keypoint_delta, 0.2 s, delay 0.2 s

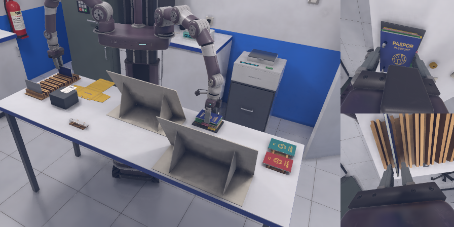R -737 824 1762, 8 100 -4, -47 0 -89, 24. L 252 864 1260, 0 100 0, -49 0 -87, 87. Base. Camera 915, 2 56 83, 100 -3 0

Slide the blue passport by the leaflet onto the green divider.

R501502500488499479510499521 L501500500497500493504501505 B500500500
